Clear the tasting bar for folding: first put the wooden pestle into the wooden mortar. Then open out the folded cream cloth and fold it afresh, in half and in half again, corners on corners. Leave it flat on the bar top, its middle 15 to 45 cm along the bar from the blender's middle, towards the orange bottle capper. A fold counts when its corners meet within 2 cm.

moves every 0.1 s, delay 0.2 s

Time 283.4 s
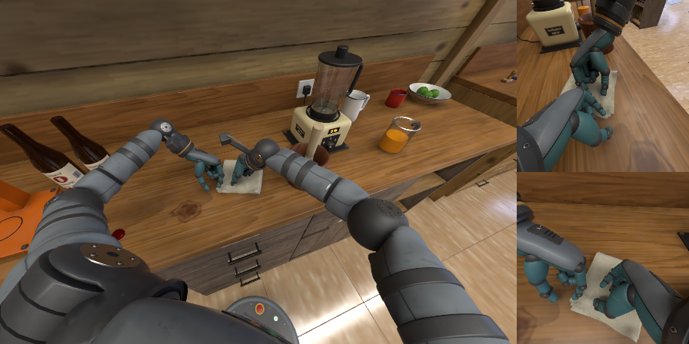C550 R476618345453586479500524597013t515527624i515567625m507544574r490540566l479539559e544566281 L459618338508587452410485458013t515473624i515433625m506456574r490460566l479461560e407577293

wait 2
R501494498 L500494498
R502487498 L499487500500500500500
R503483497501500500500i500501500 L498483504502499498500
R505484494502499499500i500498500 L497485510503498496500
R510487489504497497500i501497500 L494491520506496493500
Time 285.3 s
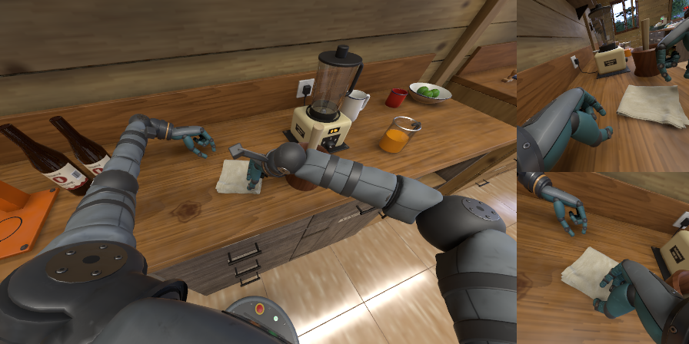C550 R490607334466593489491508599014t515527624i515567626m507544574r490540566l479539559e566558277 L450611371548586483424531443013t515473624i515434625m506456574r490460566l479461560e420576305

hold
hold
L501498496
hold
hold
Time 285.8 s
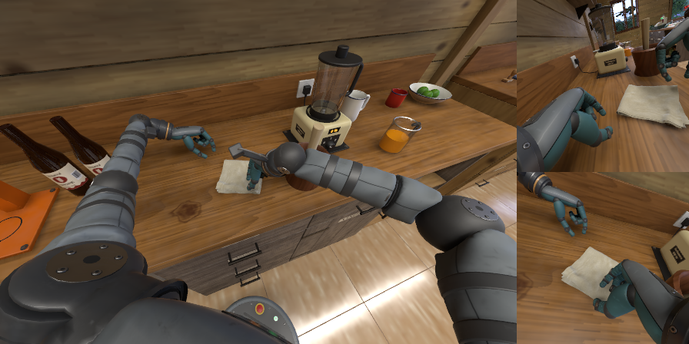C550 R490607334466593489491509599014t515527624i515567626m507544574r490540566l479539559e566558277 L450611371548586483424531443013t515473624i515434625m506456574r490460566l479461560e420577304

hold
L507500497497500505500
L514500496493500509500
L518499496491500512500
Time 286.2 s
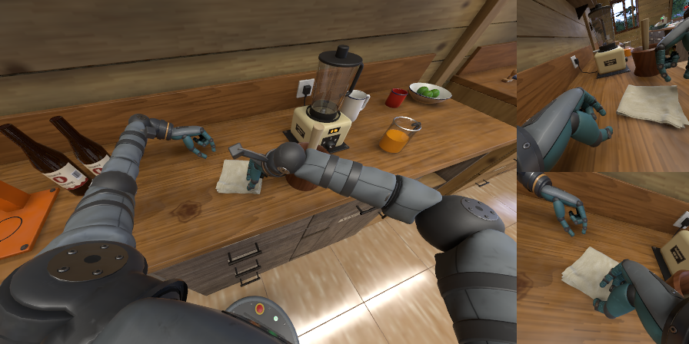C550 R490607334466593489491509599014t515527624i515567626m507544574r490540566l479539559e566558277 L451611371545587481423528442013t515473624i515434625m506456574r490460566l479461560e420577304

L519500495490500513500
L519500495490500513500
L518500496490500513500
L517501496490500513500
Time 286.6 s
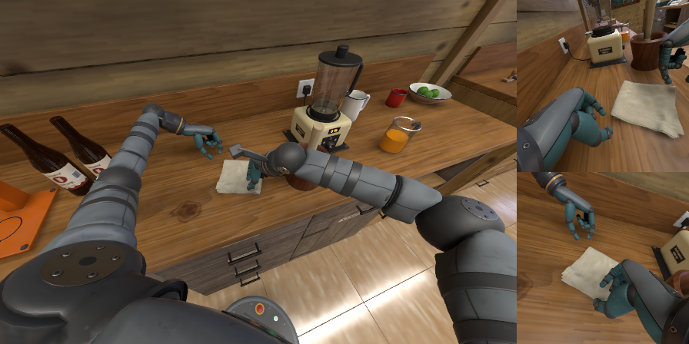C550 R490607334466593489491509599014t515527624i515567626m507544574r490540566l479539559e565558277 L459612369526590466420501440013t515473624i515434625m506456574r490460566l479461560e423575307

L516502496490500512500
L512503496494500508500
L507505496497500504500
L502507496
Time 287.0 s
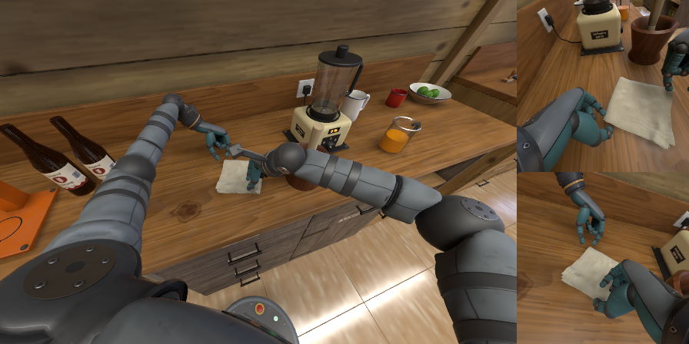C550 R490607334466593489491509599014t515527624i515567626m507544574r490540566l479539559e565558277 L464613368513588455421482441013t515473624i515434625m506456574r490460566l479461560e430572312

L501507496
L501505496
L501503496
L500502495
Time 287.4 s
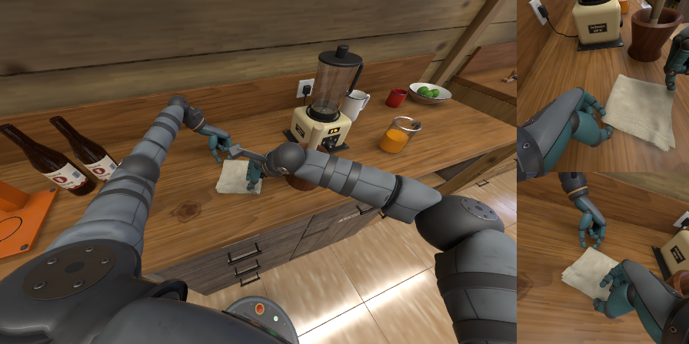C550 R490607334466593489491509599014t515527624i515567626m507544574r490540566l479539559e565558277 L464616368512588454421481441013t515473624i515434625m506456574r490460566l479461560e431573312

L500501494
L500501494
L500501494
L500501495
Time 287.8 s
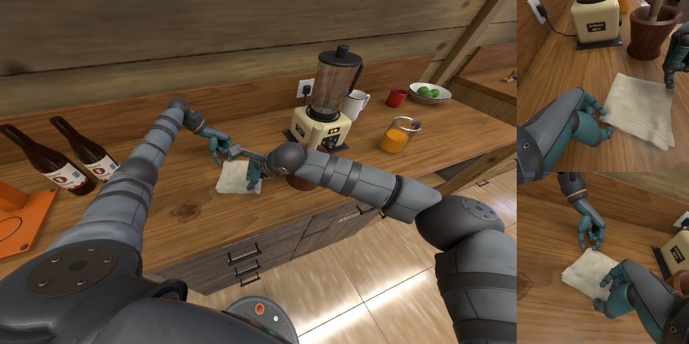C550 R490607334466593489491509599014t515527624i515567626m507544574r490540566l479539559e565558277 L464617366513588454421481441013t515473624i515434625m506456574r490460566l479461560e429574311

L500501495
L500502496
L501502497
hold
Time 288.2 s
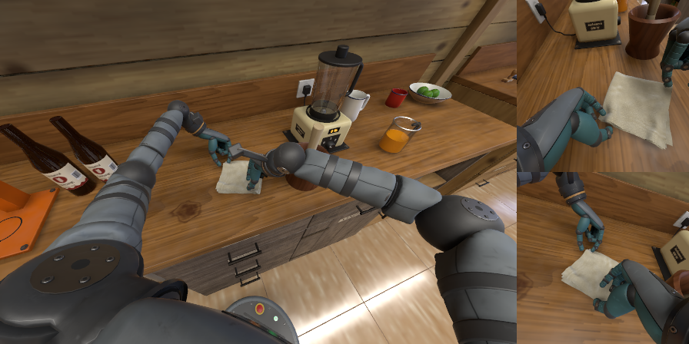C550 R490607334466593489491509599014t515527624i515567626m507544574r490540566l479539559e565558277 L464618365513588455421481441013t515473624i515434625m506456574r490460566l479461560e428575310

Li500499500
hold
hold
L500500498
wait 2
L501496497
L501492497
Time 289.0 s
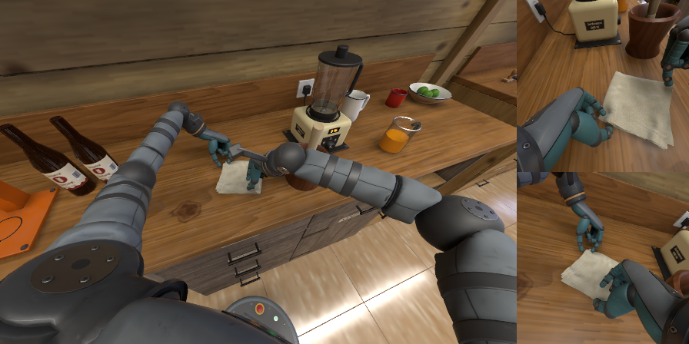C550 R490607334466593489491509599014t515527624i515567626m507544574r490540566l479539559e565558277 L464618366513588455421481441013t515473624i515434625m506456574r490460566l479461560e428575310

L502489498
L505487498
L507487498
L508488498
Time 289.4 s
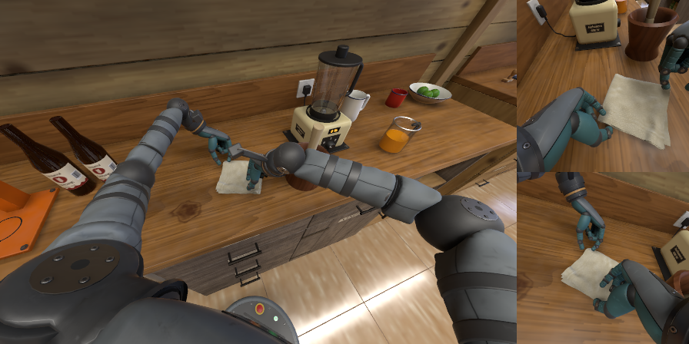C550 R490607334466593489491509599014t515527624i515567626m507544574r490540566l479539559e565558277 L465614365513588455421481441013t515473624i515433625m506456574r490460566l479461560e428574310

L506493497
hold
hold
L500499498
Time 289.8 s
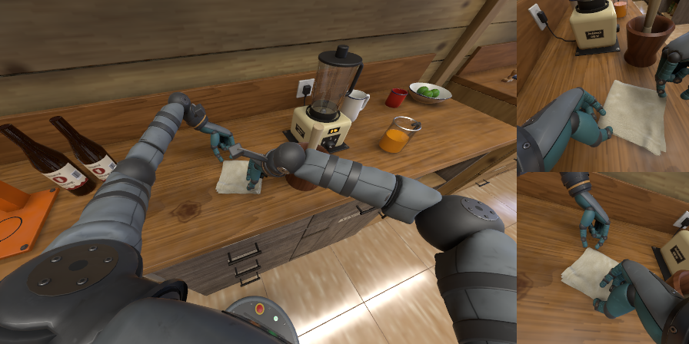C550 R490607334466593489491509599014t515527624i515567626m507544574r490540566l479539559e565558277 L467611365512588455421481441013t515473624i515433625m506456574r490460566l479461560e428574311

hold
hold
hold
L501499499
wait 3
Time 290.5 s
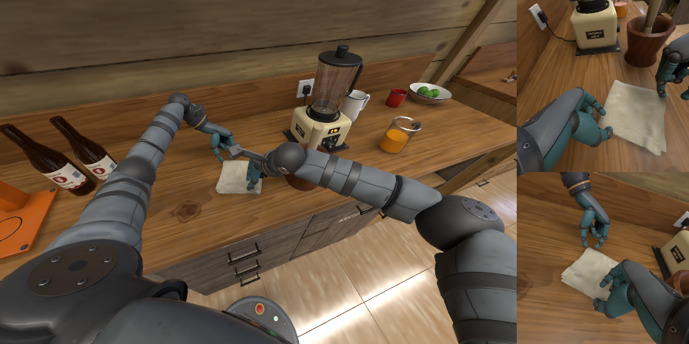C550 R490607334466593489491509599014t515527624i515567626m507544574r490540566l479539559e565558277 L467611366513588454421481441013t515473624i515433625m506456574r490460566l479461560e429574311

R503500496500500497500 L498498490503498497500
R505500495500501494500 L496496481506495494500e467509477
R506500493499501493500 L495494475509494492500
R507500492499501492500 L495493472510493490500e456500463
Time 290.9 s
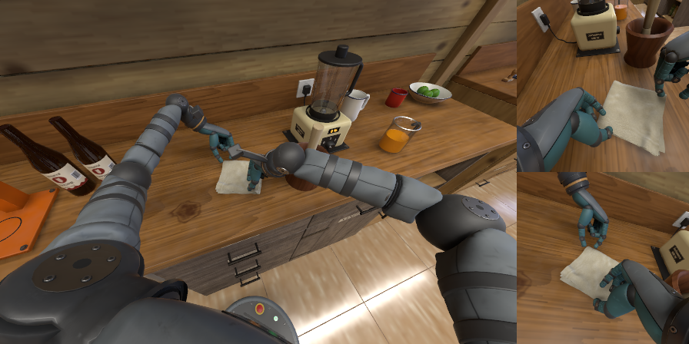C550 R491607333470595489492509599014t515527624i515567626m507544574r490540566l479539559e565557277 L466611362518589459423487438013t515473624i515433625m506456574r490460566l479461560e421576305

R507500493499501492500 L496494474509494490500e461493465
R506500495500501493500 L498495477507495492500e472491472
R506501496500501494500 L499497480506496493500e479494474
R504502496499501495500 L500500480506496493500e485502474
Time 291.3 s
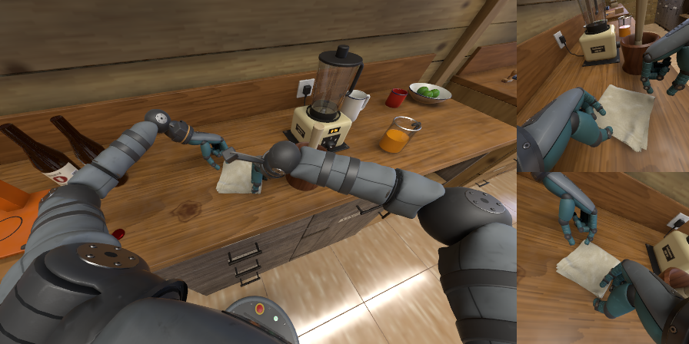C550 R494607331481597488495511599014t515527624i515567626m507544574r490540566l479539559e564554278 L466608353533591474428506431014t515473624i515433625m506456574r490460566l479461560e404573290

R502503497499501494500 L500504479506496493500e490513471
R501504498500501493500e490505503 L500506478507496493500e496524467
R500506498500501493500e489508503 L499508476508495492500
R500508498499501492500e485507504 L500511474509493490500
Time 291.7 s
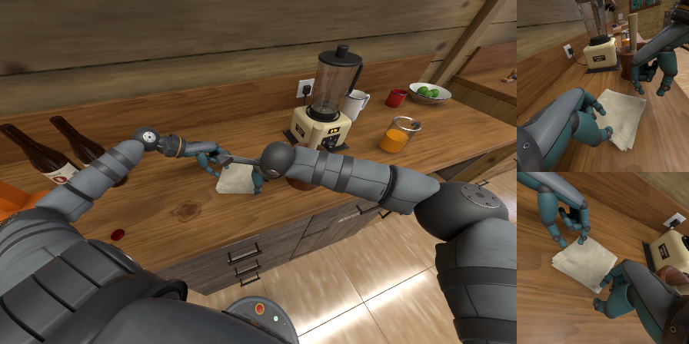C550 R495609330490599488498512599014t515527624i515567626m507544574r490540566l479539559e561553279 L466609345544589485434521428014t515473624i515433625m506456574r490460566l479461560e399578277

R500508498499501493500e487506503 L500511478508494492500
R499507498499500495500e489509502 L501508485506496495500
R500508499e492511501 L501507492
R501508499e496510500 L501507496500500499500
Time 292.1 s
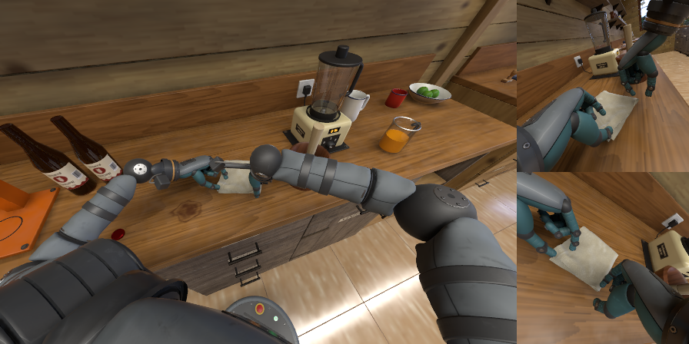C550 R496612330499599486500514599014t515527624i515567626m507544574r490540566l479539559e556556281 L466613337554584500444537426014t515473624i515433625m506456574r490460566l479461560e402589260

R501507499e499508499 L501507498
R500508499e499507499 L501506498
R500506499 L500504498
R500504498 L500503499
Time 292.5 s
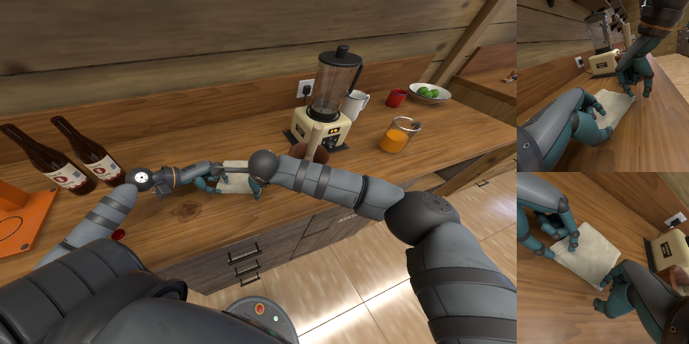C550 R496616330500599486500514599014t515527624i515567626m507544574r490540566l479539559e556560280 L466616337555583500444537426014t515473624i515433625m506456574r490460566l479461560e403591258

R500503498 L501502499
R500503498 L501502498
L500502498
R501502498
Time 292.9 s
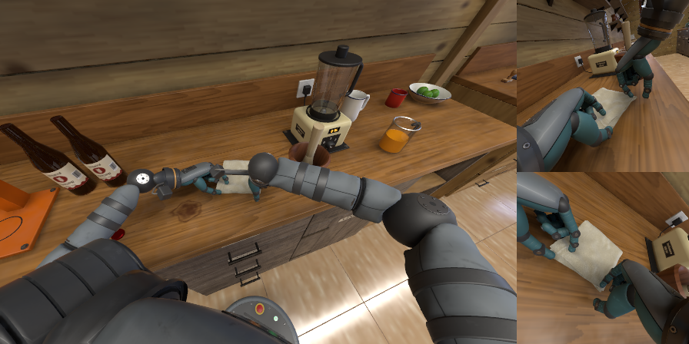C550 R495618330500599486500514599013t515527624i515567626m507544574r490540566l479539559e556561280 L466617337555583500444537426012t516472624i515433625m506456574r490460566l479461560e403591258

hold
L501501499t499502501
Ri499500499
R502501498 Lt498503501
R504500498
R505500498i500501500 L501502499
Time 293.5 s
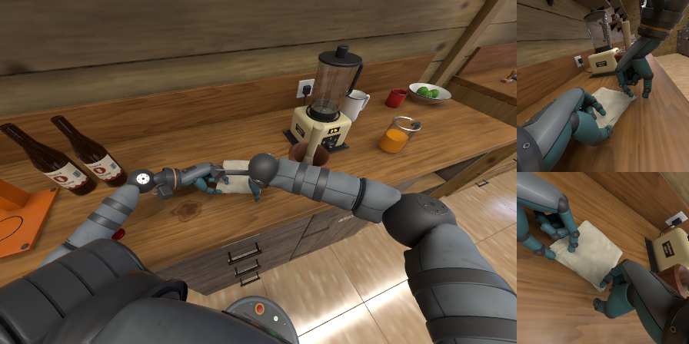C550 R496618330500599486500514599013t515527624i515566625m507544574r490540566l479539559e556561280 L466617337555583500444537426012t516472624i515433625m506456574r490460566l479461560e403591259

R505500498
R506500498i500502501 Lt497504501
R506500498
R505500498
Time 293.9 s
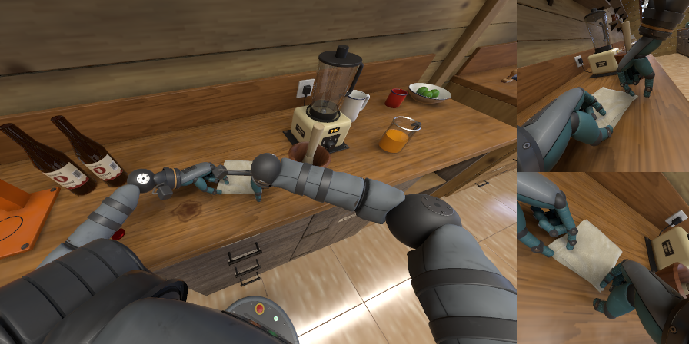C550 R498618330500599486500514599013t515527624i515566625m507544574r490540566l479539559e558561280 L466617337555583500444537426012t516472624i515433625m506456574r490460566l479461560e403591259

R505500499
R506501499 Lt497505500
R506501498 Lt496505500
R504501498
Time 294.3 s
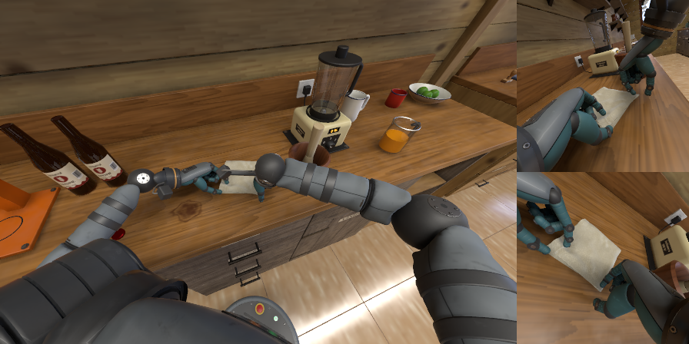C550 R500618330500599486500514599013t515527624i515567625m507544574r490540566l479539559e559561279 L466617337555583500444537426012t516472625i515433625m506456574r490460566l479461560e403591259

L500502498
Ri499501501 Lt496505501
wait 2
L500501498
L500499498t496506501
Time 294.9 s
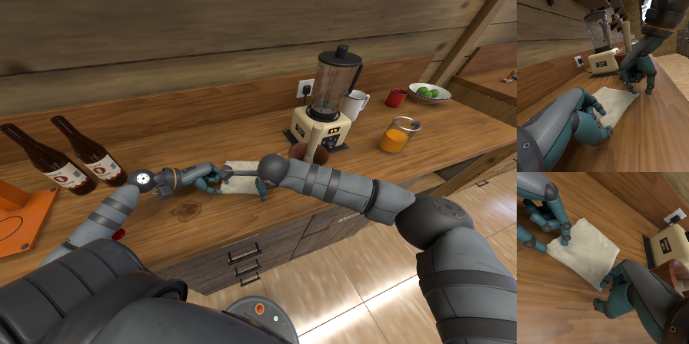C550 R500618330500599486500514599013t515527624i515566626m507544574r490540566l479539559e560561279 L466617337556583500444537426012t516472624i515433625m506456574r490460566l479461560e403591259

R501498498i499502500 L499496497t496506501
R501495498 L498493496t496506500
R500491497 L496490495
R500487496i500500499 L493489495t502498499
R501482492i500499499 L487488497t504495500
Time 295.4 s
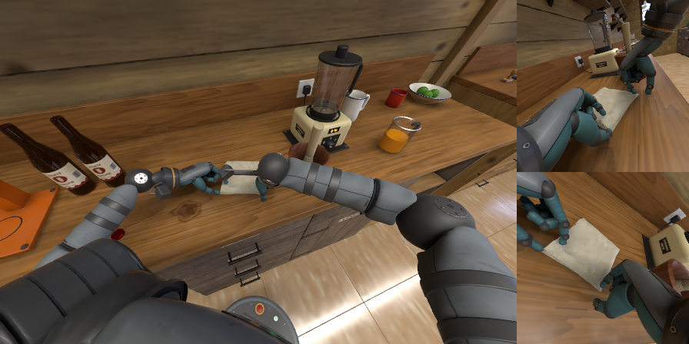C550 R500616330500599486500514599014t515527624i514568626m507544574r490540566l479539559e560560279 L466615336555583500444537426018t511478625i515433625m506456574r490460566l479461560e402590257

R501477486 L480486499
R501475484 L477486500
R500476485 L479487500
R500485490 L486491500
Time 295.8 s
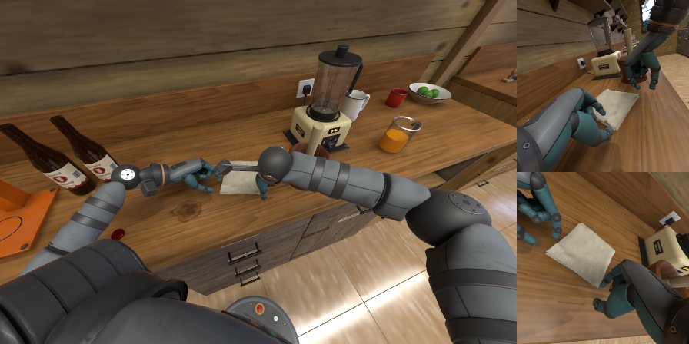C550 R501608326500599486500514599013t515527624i515567625m507544574r490540566l479539559e563555278 L458610335555583500444537426014t515474625i515433625m506456574r490460566l479461560e401589256

R500494495
R501499498
hold
hold
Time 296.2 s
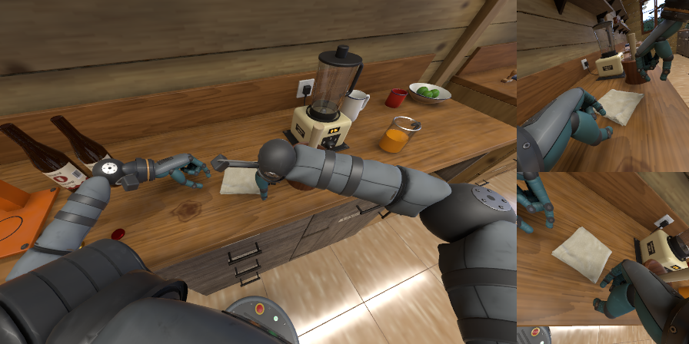C550 R501603323500599486500514599013t515527624i515567625m507544574r490540566l479539559e564552278 L454607336555583500444537426013t515473625i515433625m506456574r490460566l479461560e400588256

hold
L500499499
L500500499
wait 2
R504495496502499500500t500498500i500502500 L498492500501499501500t500501500i500499500
R508490492503498501500t500492500i500507500 L495485501500497503500t500507500i500493500
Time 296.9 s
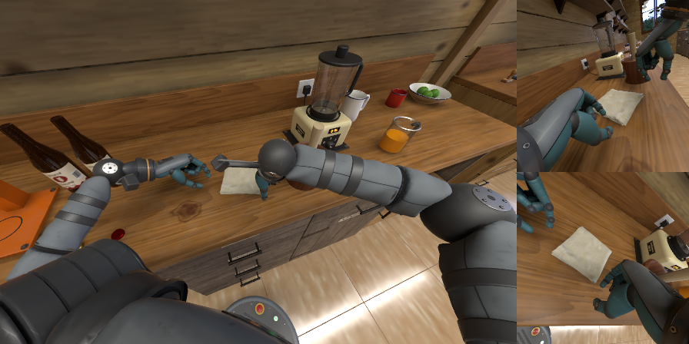C550 R501603323500599486500514599013t515527624i515567625m507544574r490540566l479539559e564552278 L453607336555583500444537426013t515473625i515433625m506456574r490460566l479461560e400588256

R511486489504497502500t500487500i500513500 L494480501500496505500t500512500i500488500
R513485487504496502500t500484500i500516500e520498491 L493478501500496505500t500516500i499484500
R516487486505496502500t500482500i500517500e522501488 L491479501500496505500t500518500i499483500e492486503
R518490485504496502500t500482500i500517500 L489481500500495506500t500518500i500483500
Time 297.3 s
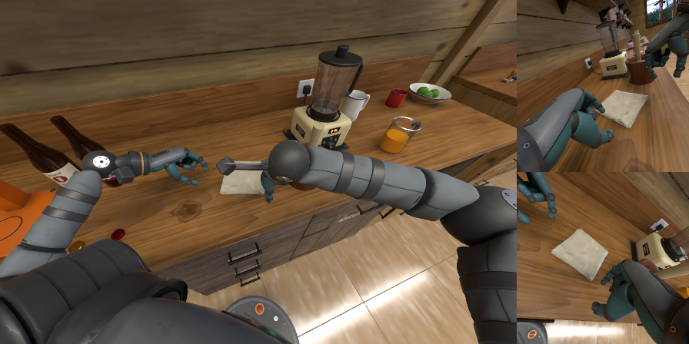C550 R505597319498600492495508600031t515515624i515579625m507544574r490540566l479539559e571551275 L450599337550587503446534423030t515484625i515421625m506456574r490460566l479461560e398584257

R519492485504495502500t500485500i500513500 L489483499500495506500t500516499i500486500
R520494484504495502500i500509500 L490485499500496505500i500491500
R520495484504496502500 L490486499500496505500
R520495485504497502500 L489487499500496505500t500502500
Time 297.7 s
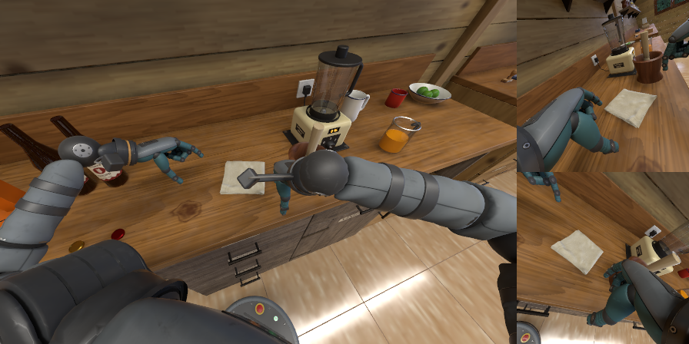C550 R513594313495600498488501599060t515496624i515598625m507544574r490540566l479539559e582551268 L445592338542590506449530419060t515504624i515402626m506456574r490460566l479461560e396580257

R518496486504497502500 L490489499500496505500
R516497488503497502500 L492490498500497504500
R509498492502498501500 L496493499
hold
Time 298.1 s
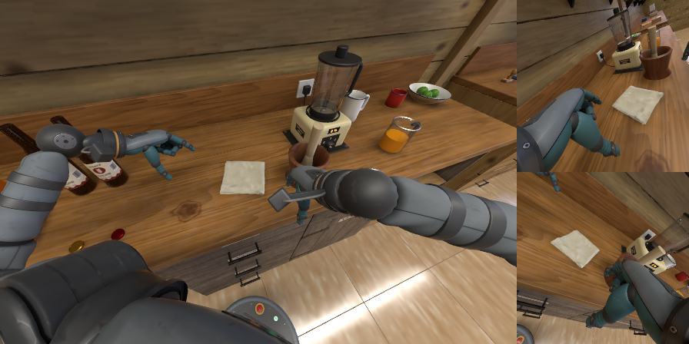C550 R520592308492600504484495599062t515495624i515599625m507544574r490540566l479539559e592552258 L440588338536593508452526417062t515506624i515401626m506456574r490460566l479461560e394577257

hold
hold
R501499499
hold
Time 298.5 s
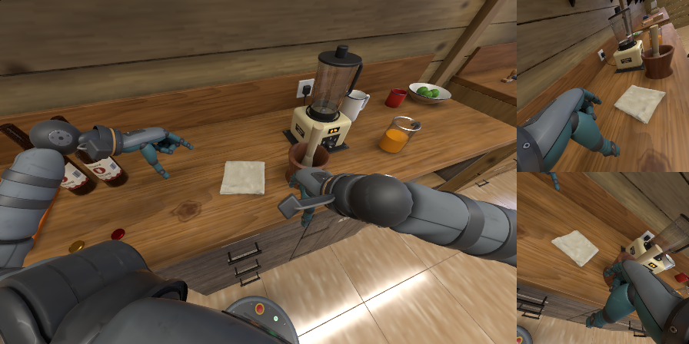C550 R521592307492600504483494598062t515495624i515599625m507544574r490540566l479539559e593552258 L440587338535593508451526416062t515506624i515401626m506456574r490460566l479461560e394577258

hold
L500500498
hold
hold
hold
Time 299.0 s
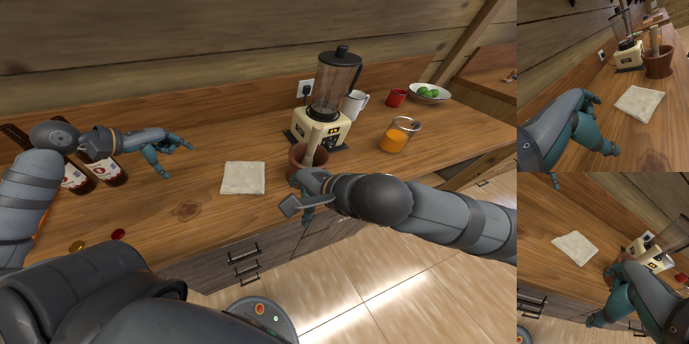C550 R521592308492600504483494598062t515495624i515599625m507544574r490540566l479539559e593552258 L440587338535593508452526416062t515506624i515401626m506456574r490460566l479461560e394577257

hold
hold
hold
hold
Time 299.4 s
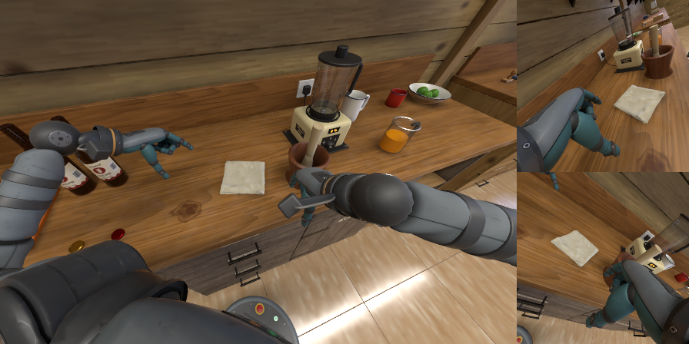C550 R521592308492600504483494598062t515495624i515599625m507544574r490540566l479539559e593552258 L440587338535593508451526416062t515506624i515401626m506456574r490460566l479461560e394577257

hold
hold
hold
hold
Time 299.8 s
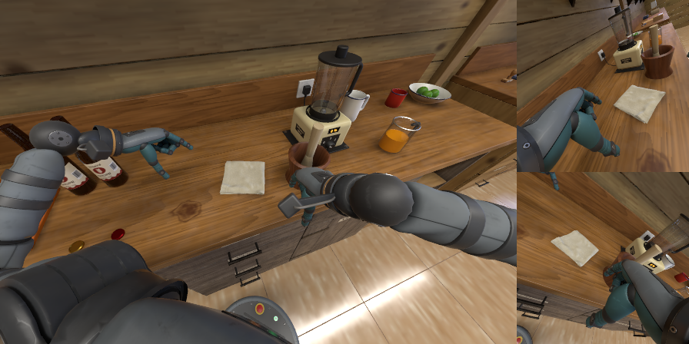C550 R521592308492600504483494598062t515495624i515599625m507544574r490540566l479539559e593552258 L440587338535593508451526416062t515506624i515401626m506456574r490460566l479461560e394577257

done
